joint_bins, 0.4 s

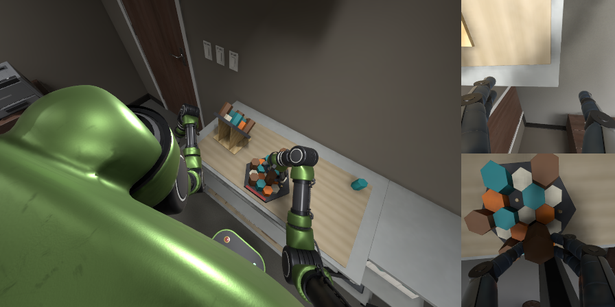R joints -32 16 102 32 -95 132, 470 91 155, -1 -3 -100, 0 -100 3, 38, tips 0 -27 145, 12 28 147, -12 28 146. L joints 45 17 89 -37 -114 -64, 389 622 87, 15 19 -97, -98 18 -11, 126, tips 0 75 145, 12 -74 147, -12 -74 147. Torso joints 717. Base. Camera 89 46 849, 43 34 -84, 62 -78 0

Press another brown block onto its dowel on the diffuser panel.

128 127 126 128 130 127 46 128 128 128 128 128 128 128 128 128 128 128 128 128 128 128 255 128 128 128 128 128 128 128 128 128 128 128 128 128
